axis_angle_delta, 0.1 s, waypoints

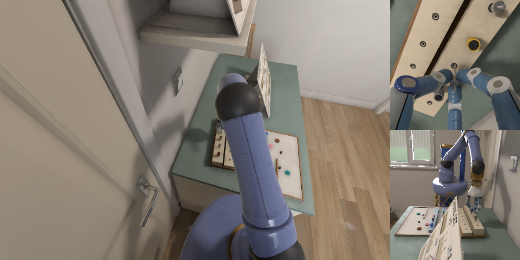R 553 185 103, 0 0 -100, -10 99 0, 8, tips 0 -12 146, 10 5 147, -11 6 146. Base. Camera 11 172 783, 57 17 -80, 28 -96 0

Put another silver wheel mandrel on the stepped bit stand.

position: 0.0 -0.1 -0.5; gripper: 0.0; thumb: 0.0 0.4 -0.2; index: -0.5 -0.3 -0.3; middle: 0.6 -0.3 -0.3
